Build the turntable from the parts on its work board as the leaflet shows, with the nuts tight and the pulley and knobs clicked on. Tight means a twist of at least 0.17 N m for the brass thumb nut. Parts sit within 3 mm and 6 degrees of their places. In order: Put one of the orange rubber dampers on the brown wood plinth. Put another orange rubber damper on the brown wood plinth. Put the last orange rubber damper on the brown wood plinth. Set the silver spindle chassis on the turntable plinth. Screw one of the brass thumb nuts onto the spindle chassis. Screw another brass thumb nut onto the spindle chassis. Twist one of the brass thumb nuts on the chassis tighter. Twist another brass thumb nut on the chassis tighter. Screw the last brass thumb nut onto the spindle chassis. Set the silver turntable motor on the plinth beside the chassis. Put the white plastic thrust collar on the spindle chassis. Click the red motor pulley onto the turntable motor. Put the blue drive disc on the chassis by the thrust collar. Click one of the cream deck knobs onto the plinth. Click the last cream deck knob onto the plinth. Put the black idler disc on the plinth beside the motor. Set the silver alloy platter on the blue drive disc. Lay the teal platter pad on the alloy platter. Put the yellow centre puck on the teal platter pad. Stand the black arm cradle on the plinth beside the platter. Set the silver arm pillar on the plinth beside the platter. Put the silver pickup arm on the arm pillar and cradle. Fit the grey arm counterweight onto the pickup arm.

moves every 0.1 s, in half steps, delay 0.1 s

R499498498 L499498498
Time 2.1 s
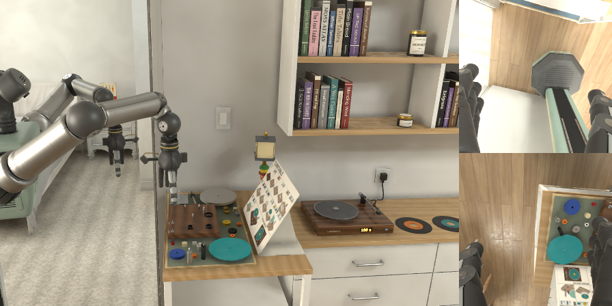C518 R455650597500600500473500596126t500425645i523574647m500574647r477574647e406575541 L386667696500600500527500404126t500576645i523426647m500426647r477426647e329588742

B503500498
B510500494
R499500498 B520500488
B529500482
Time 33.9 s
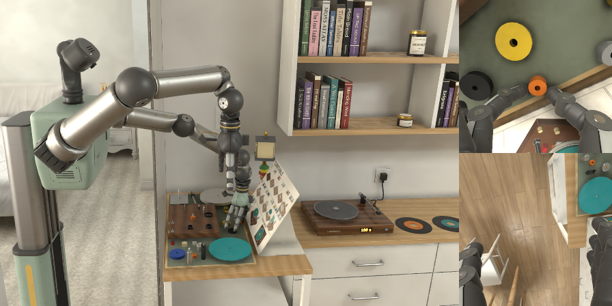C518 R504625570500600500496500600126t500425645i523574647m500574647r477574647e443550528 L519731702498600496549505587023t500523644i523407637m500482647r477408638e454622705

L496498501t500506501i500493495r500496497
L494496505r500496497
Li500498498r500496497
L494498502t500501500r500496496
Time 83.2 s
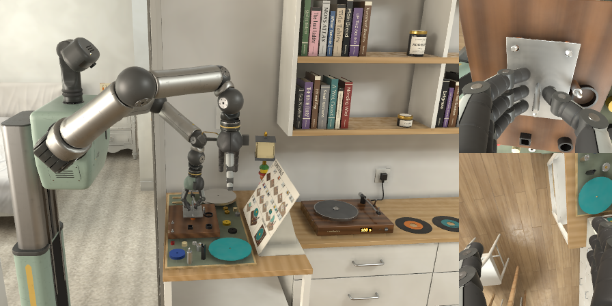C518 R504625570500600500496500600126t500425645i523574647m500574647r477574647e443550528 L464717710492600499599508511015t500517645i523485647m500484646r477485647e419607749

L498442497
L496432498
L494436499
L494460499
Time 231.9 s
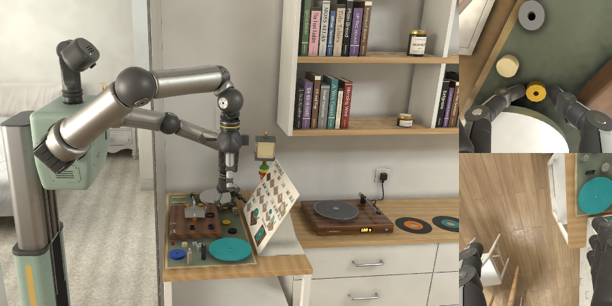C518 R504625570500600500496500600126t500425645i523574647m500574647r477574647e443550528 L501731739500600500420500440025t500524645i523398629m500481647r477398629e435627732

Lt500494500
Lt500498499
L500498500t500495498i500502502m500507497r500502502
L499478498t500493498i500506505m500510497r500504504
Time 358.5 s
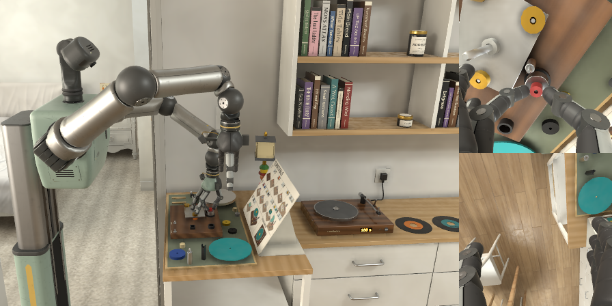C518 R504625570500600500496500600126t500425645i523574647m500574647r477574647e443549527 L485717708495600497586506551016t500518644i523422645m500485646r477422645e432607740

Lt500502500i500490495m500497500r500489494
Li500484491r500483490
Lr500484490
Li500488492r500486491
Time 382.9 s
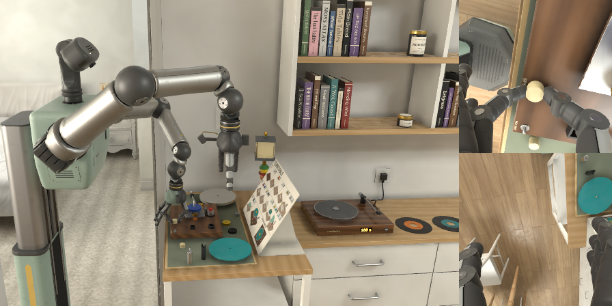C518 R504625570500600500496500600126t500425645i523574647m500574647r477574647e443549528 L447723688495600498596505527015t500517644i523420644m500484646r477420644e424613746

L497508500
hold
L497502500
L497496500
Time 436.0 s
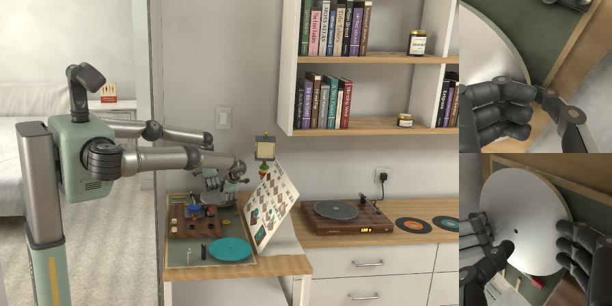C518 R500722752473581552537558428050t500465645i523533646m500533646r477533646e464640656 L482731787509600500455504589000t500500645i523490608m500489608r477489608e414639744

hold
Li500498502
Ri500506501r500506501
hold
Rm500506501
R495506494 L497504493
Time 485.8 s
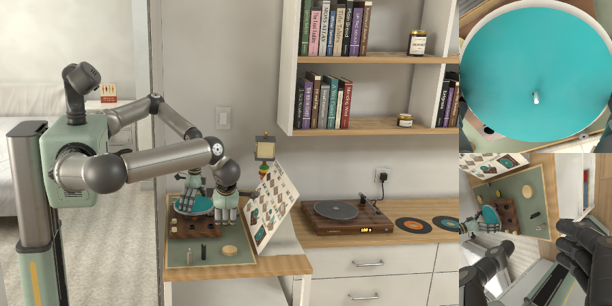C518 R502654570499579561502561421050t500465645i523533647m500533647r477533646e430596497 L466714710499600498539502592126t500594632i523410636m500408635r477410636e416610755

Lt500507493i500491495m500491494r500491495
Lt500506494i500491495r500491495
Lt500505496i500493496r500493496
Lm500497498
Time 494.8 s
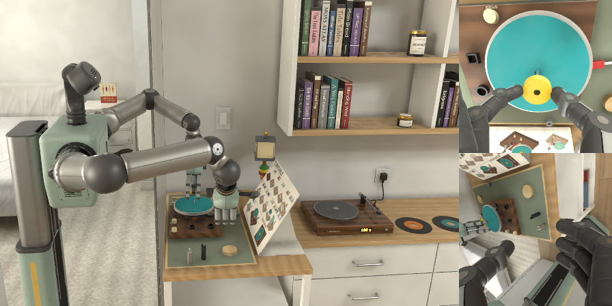C518 R502654570499579561502561421050t500465645i523533647m500533647r477533646e430596497 L466698711500600496499504600031t500527645i523406636m500478646r477407637e411605757

hold
L497512500
L497524500
L498526501
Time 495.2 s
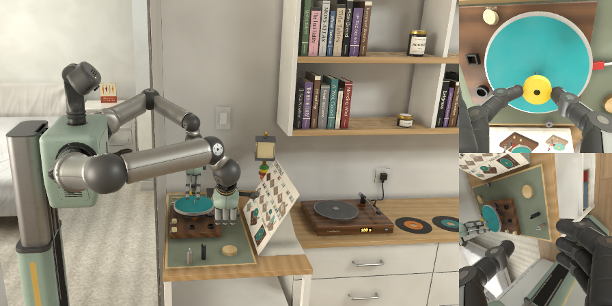C518 R502654570499579561502561421050t500465645i523533647m500533647r477533646e430596497 L466699711500600496499504600031t500527645i523406636m500478646r477407637e411606757

L500522503
L498516501
L497510500
L497506500
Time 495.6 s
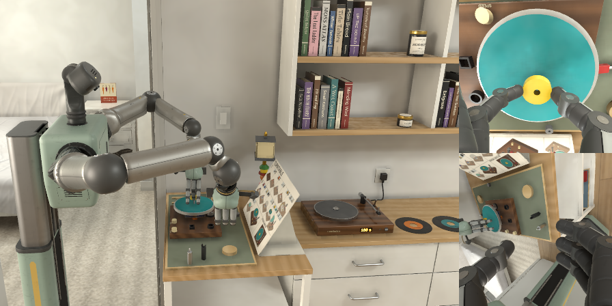C518 R502654570499579561502561421050t500465645i523533647m500533647r477533646e430596497 L466705711500600496499504600031t500527645i523406636m500478646r477407637e412608757

hold
hold
hold
L499498498
L498500497
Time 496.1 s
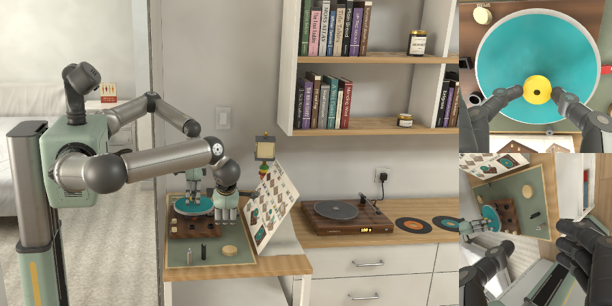C518 R502654570499579561502561421050t500465645i523533647m500533647r477533646e430596497 L466706711500600496499504600031t500527645i523406636m500478646r477407637e412608757

L498502497
L499504498
L499504498
hold
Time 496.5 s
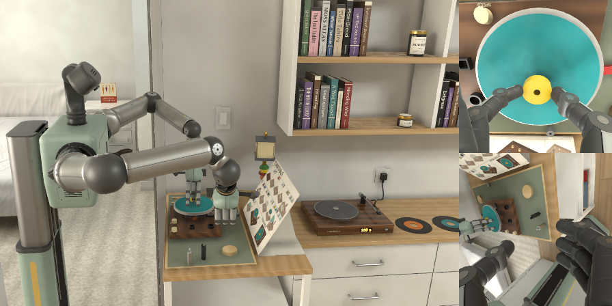C518 R502654570499579561502561421050t500465645i523533647m500533647r477533646e430596497 L466706710500600496499504600031t500527645i523406636m500478646r477407637e413609757

L498502501
L497502502
L497502502m500506499
hold
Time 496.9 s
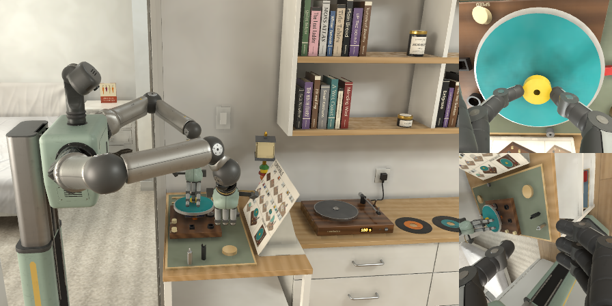C518 R502654570499579561502561421050t500465645i523533647m500533647r477533646e430596497 L466707710500600496499504600030t500526645i523406636m500478646r477407637e413609757

hold
hold
L497504500
L497508500
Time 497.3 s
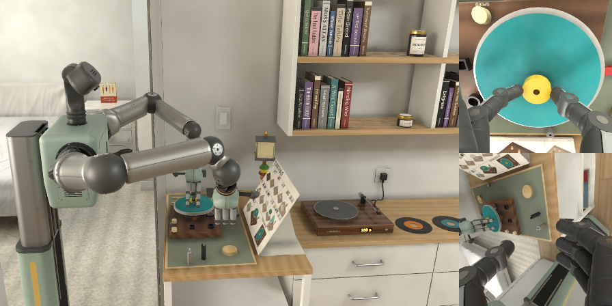C518 R502654570499579561502561421050t500465645i523533647m500533647r477533646e430596497 L466707710500600496499504600031t500527645i523406636m500477647r477407637e413609757

L498508501
L498510501t500496499m500505499
L498512501
L498512501t500495499
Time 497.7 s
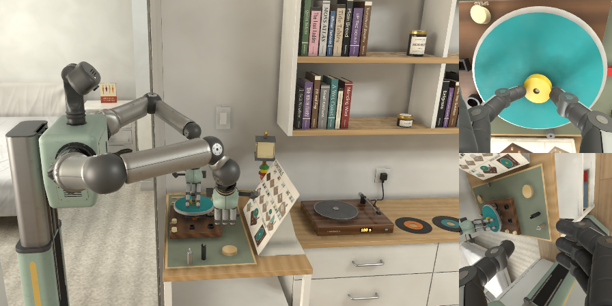C518 R501654570499579561502561421050t500465645i523533647m500533647r477533646e430596497 L466708710500600496499504600027t500526645i523406636m500481645r477407637e413610757

Lt500497499i500498498m500501500r500497498
L497512502t500502500i500495496m500494501r500496496
Lt500505500i500494495m500490501
L496510501t500505500i500493494m500489502r500496496
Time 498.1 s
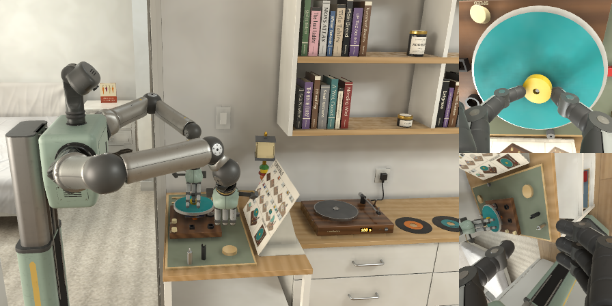C518 R502654570499579561502561421050t500465645i523533647m500533647r477533646e430596497 L466709710500600496499504600029t500527645i523403634m500480644r477406636e413610757

Lt500505500m500489502
Lt500503500m500495501r500495496
Li500496496m500499500
Lm500501500
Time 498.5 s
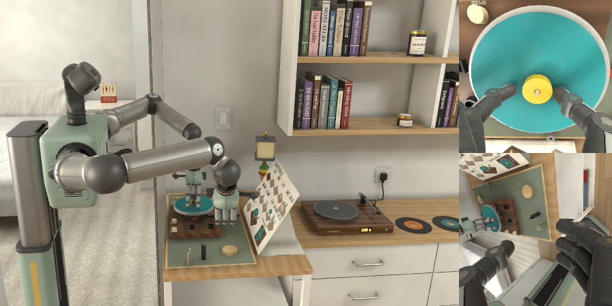C518 R502654570499579561502561421050t500465645i523533647m500533647r477533646e430596497 L466710710500600497499503600045t500531644i523400632m500469647r477406636e413611756

Lt500500501
Li500496496m500501500r500496497
hold
Lr500496497
L499496498r500496496
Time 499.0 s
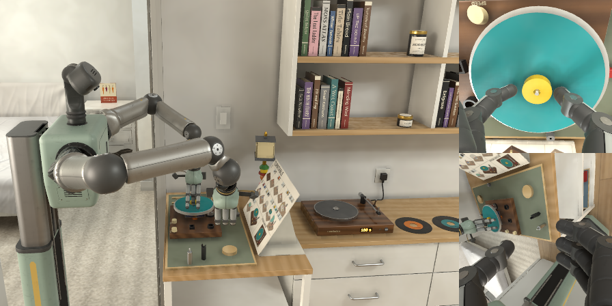C518 R502654570499579561502561421050t500465645i523533647m500533647r477533646e430596497 L466710710500600497499503600044t500532645i523400632m500470647r477402634e413610757

L499478493t500499500r500496496
L501460482t500497499i500497497m500502500
L506462449500504500500t500494499m500505500e530474476
L509474418500510500500t500491500m500508500e553476458
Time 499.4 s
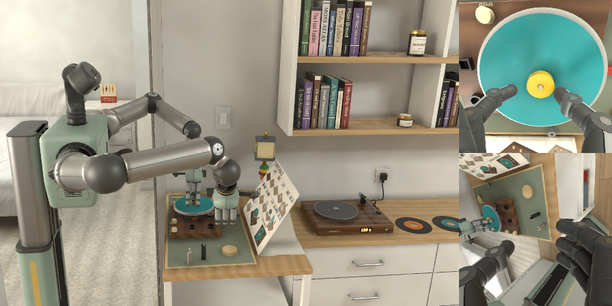C518 R502654570499579561502561421050t500465645i523533647m500533647r477533646e430596497 L466705709500600496499504600043t500531645i523400632m500470647r477401633e414609756

L517486399500516500500t500493500i500497497m500510500e569482442
L522494393498520501500t500497500i500498498m500505499r500497497
L523498387498522501500i500497497m500501500r500496496
L520498384497522500500t500497500m500502500
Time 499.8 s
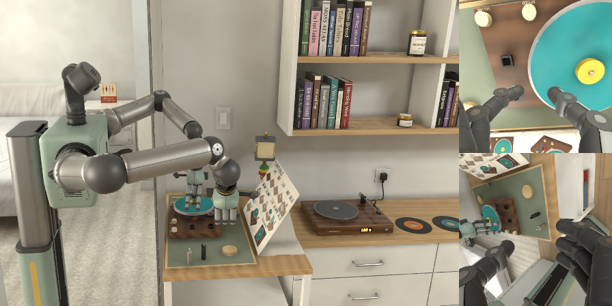C518 R502654570499579561502561421050t500465645i523533647m500533647r477533646e430596497 L470702689499600496510504599027t500524645i523401633m500479646r477402633e427605745

L514496386497520500500t500498500m500503500r500496496e563496416
L511494386497520500500t500496499i500499499m500507498r500499499e558496410
L511498386497522500500t500498500i500496496m500502500r500495496e553500406
L513504385497522500500i500496496m500502500r500495496e548504403
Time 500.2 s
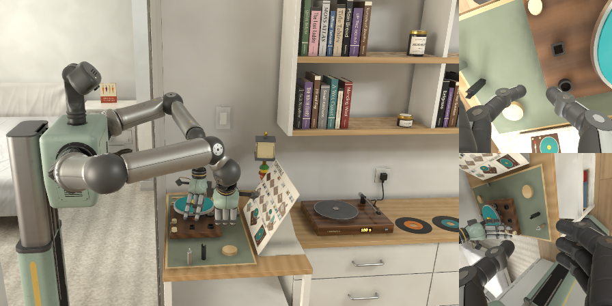C518 R502654570499579561502561421050t500465645i523533647m500533647r477533646e430596497 L474702663498600495525505597022t500522645i523402633m500482646r477402634e441604726

L515504388497520500500t500496499i500498498m500504499r500498498
L516506392499520498500t500500501i500495496m500499500r500497497
L515520413499514498500t500500501i500496496m500498501
L510538438497508500500i500496497
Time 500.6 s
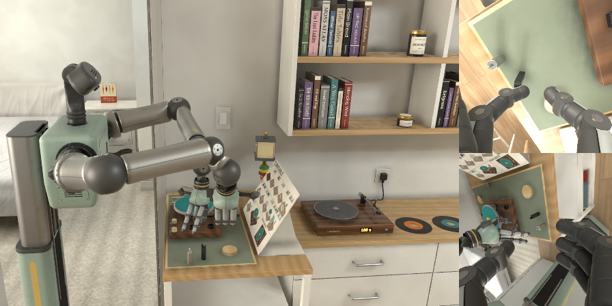C518 R502654570499579561502561421050t500465645i523533647m500533647r477533646e430596497 L478703638497600495540506591016t500519644i523403634m500485645r477400631e450605705

L507544467i500496496
L506538488
L503522500
Lt500500499
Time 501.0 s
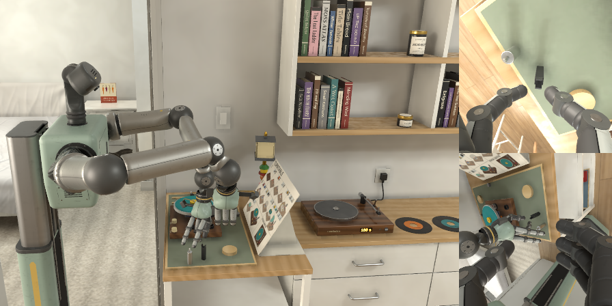C518 R502654570499579561502561421050t500465645i523533647m500533647r477533646e430596497 L480711629497600494544507590020t500520645i523399630m500482647r477397629e453611695

hold
hold
L502516499
L503534498
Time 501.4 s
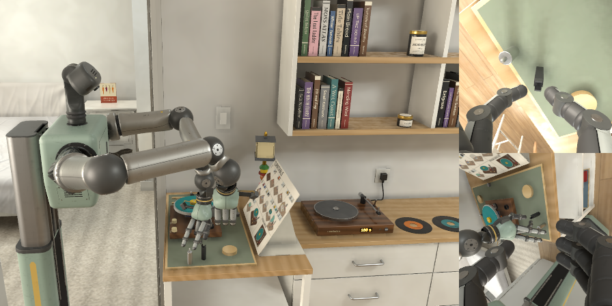C518 R502654570499579561502561421050t500465645i523533647m500533647r477533646e430596497 L480712629497600494544507590020t500520645i523397629m500482647r477397629e453612695

L502540499
L498536501e503518488
L497526502502502499500
L497516502
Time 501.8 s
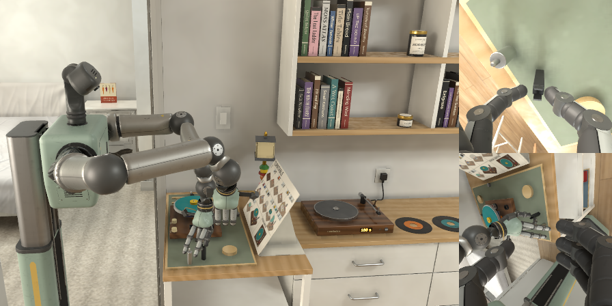C518 R502654570499579561502561421050t500465645i523533647m500533647r477533646e430596497 L481720628497600494543507590020t500520645i523397629m500482647r477397629e454616693

L498508504
L498504504
L500500503
hold
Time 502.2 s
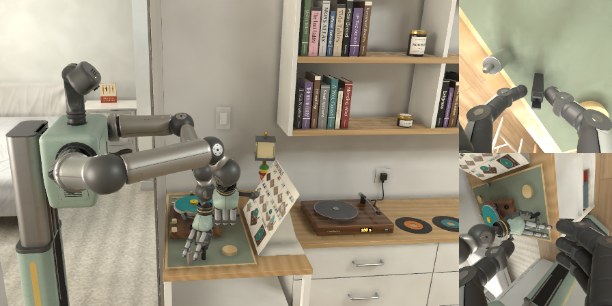C518 R502654570499579561502561421050t500465645i523533647m500533647r477533646e430596497 L481723629497600495544506589020t500520645i523397629m500482647r477397629e454617692

Lt500499500m500502500
Lt500496500m500505500
hold
Lt500496500m500505500
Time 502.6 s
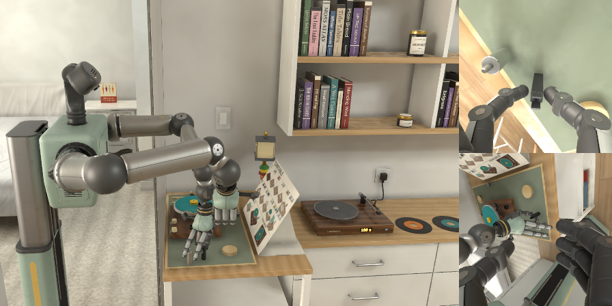C518 R502654570499579561502561421050t500465645i523533647m500533647r477533646e430596497 L481723629497600495544506589016t500518645i523397629m500485647r477397629e454618692

Lt500496500m500504500
Lt500498501m500501500
Lt500498499i500501501m500505498r500501501
Lt500495498i500504504m500510496r500506505
Li500506505m500510495
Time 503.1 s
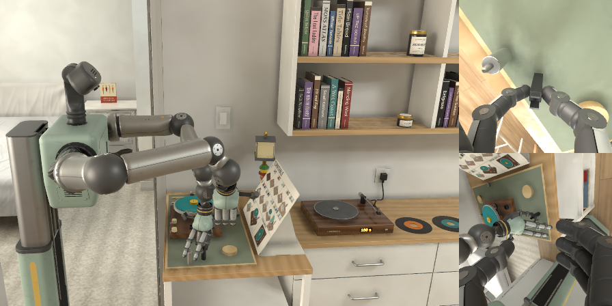C518 R502654570499579561502561421050t500465645i523533647m500533647r477533646e430596497 L481723629497600495544506589011t500516645i523398629m500487647r477398629e454617692

Lt500494498i500506505m500511496r500506505
Li500506505r500506505
Li500506505m500509497r500506505
Lt500493498i500507505r500507505
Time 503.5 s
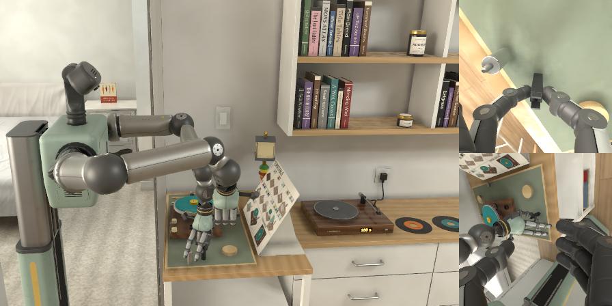C518 R502654570499579561502561421050t500465645i523533647m500533647r477533646e430596497 L481723629497600495544506589009t500516645i523404635m500489646r477405636e454618692

L497494502i500507505r500507504
L495472504
L493448511500502500500i500505503m500510496r500505503
L487432538500514500500i500503502r500507504
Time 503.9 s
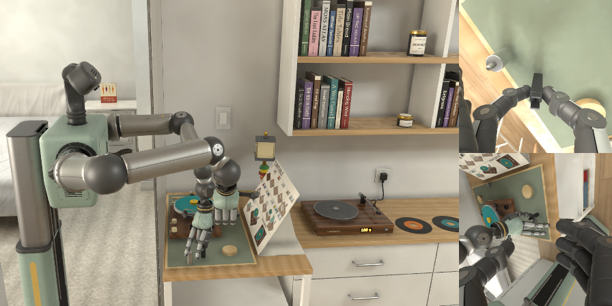C518 R502654570499579561502561421050t500465645i523533647m500533647r477533646e430596497 L481719629497600495544506589009t500515645i523411640m500488647r477413641e454616693

L478432569498530501500
L469456596500552500500
L465486610500568500500e470462578
L465498613501576502500
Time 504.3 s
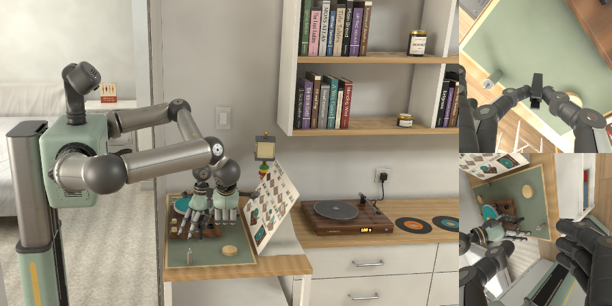C518 R502654570499579561502561421050t500465645i523533647m500533647r477533646e430596497 L476708645496600495569506572009t500515645i523414642m500488647r477419644e450606707

L465500610501578502500i500499499r500501500
L464498606500572500500
L465494597500562500500i500500499r500502500
L473494575500542500500i500502501r500502501e465480546
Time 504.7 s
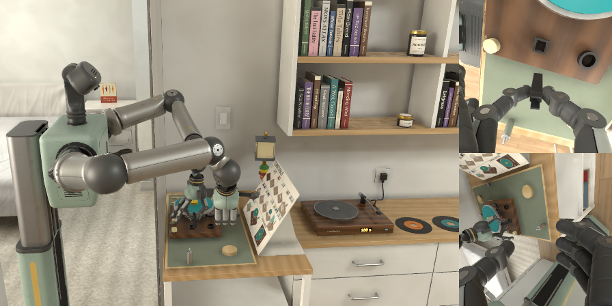C518 R502654570499579561502561421050t500465645i523533647m500533647r477533646e430596497 L469708668495600498596506526009t500515645i523413641m500488647r477421644e442600724

L482496551501520502500i500504502
L490498526501506502500i500506503
hold
hold
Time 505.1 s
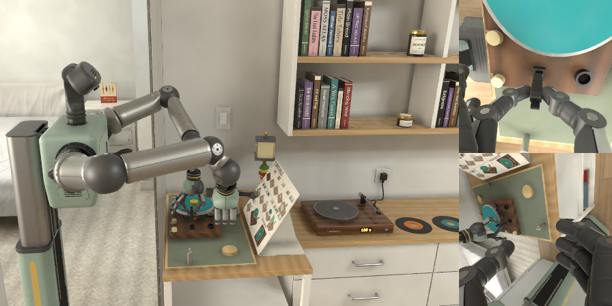C518 R502654570499579561502561421050t500465645i523533647m500533647r477533646e430596497 L466708678494600499599506512009t500515645i523418643m500488647r477422645e436597732

Lt500494497i500503501
hold
L499506498
L501512494500502500500
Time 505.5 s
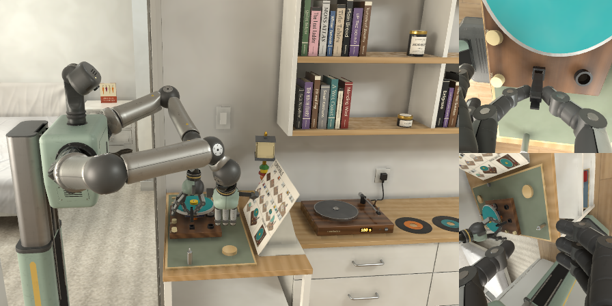C518 R502654570499579561502561421050t500465645i523533647m500533647r477533646e430596497 L466708678494600499599506512009t500516645i523422645m500488647r477422645e436597732

L501514494
L499510498
L497508500
L498506501
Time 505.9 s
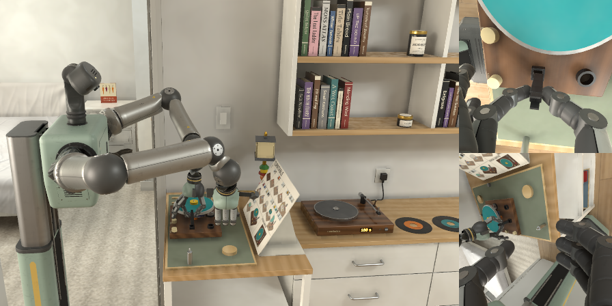C518 R502654570499579561502561421050t500465645i523533647m500533647r477533646e430596497 L466711676493600499599507511009t500516644i523422645m500488647r477422645e437599730

hold
hold
hold
L496500501501498502500
L496502501502496503500
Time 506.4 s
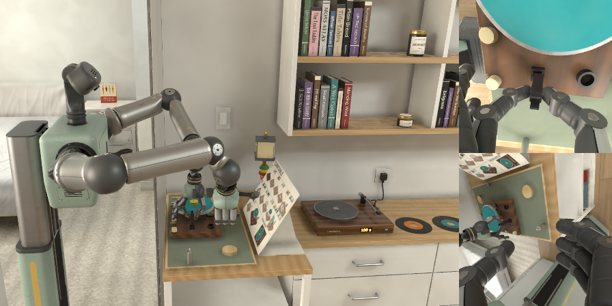C518 R502654570499579561502561421050t500465645i523533647m500533647r477533646e430596497 L466711676493600499599507511009t500516644i523422645m500488647r477422645e438599730

hold
L497502500
L498502501
L498504501
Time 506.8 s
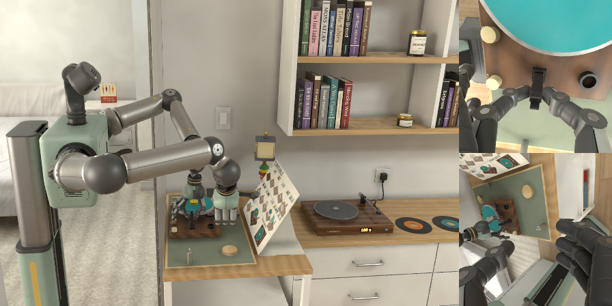C518 R502654570499579561502561421050t500465645i523533647m500533647r477533646e430596497 L466712676492600500599508513008t500515644i523422645m500489646r477422645e438600729

L498504501m500507497
L497504502
L496506501
L496508501
